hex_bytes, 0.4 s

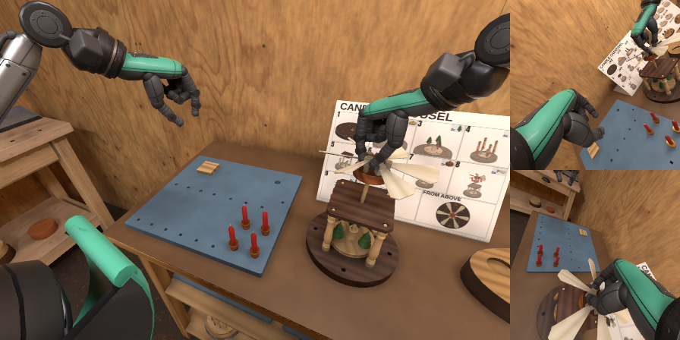R 195 240 358, -9 100 -4, -54 -2 84, 1, tips 16 35 124, 16 57 125, 7 45 63, -10 43 56, -22 42 51. L -143 174 436, 20 97 16, -76 26 -59, 10, tips 15 -29 124, 15 -65 125, 7 -43 74, -10 -40 66, -22 -39 59. Base. Head 36 32. Camera 508, -3 58 81, 100 5 0

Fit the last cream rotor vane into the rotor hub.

8017F584F800800800FFF800800800800800800800800800800800800800800800800800800800800800E52800800800800800800800800800800800800800800800800800800800800
